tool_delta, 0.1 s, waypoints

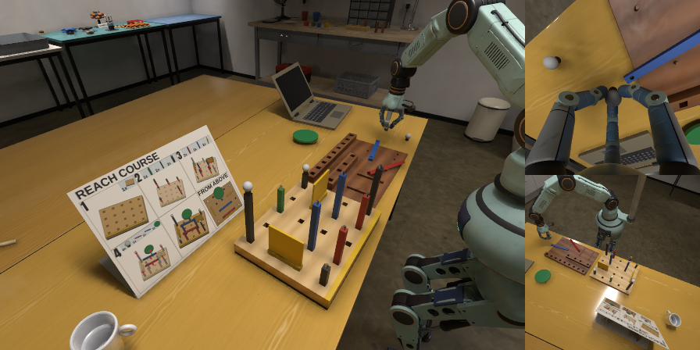R 554 565 1168, -1 100 2, -100 -1 5, 18, tips 0 -16 146, 16 9 146, -15 9 146. Base. Camera 1373, -1 58 81, 100 1 0

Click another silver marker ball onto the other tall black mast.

R566527473500501498486t500511495i487493493m514492492 B500501500
